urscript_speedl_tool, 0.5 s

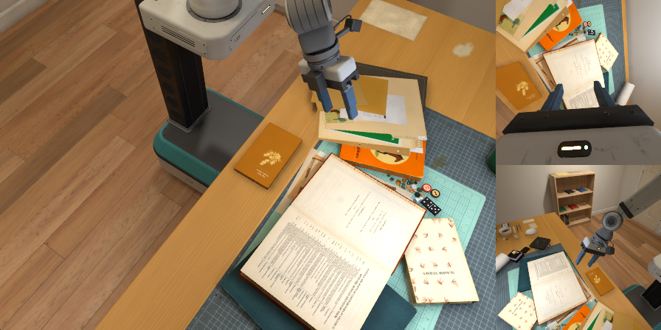R 194 630 495, 39 87 -31, 57 -49 -65, 59. Camera 937, 0 87 49, 100 0 0

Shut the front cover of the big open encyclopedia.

speedl(in_tool([-0.008, -0.049, 0.087, 0.00, 0.00, 0.00]), a=5)
rq_move(118)
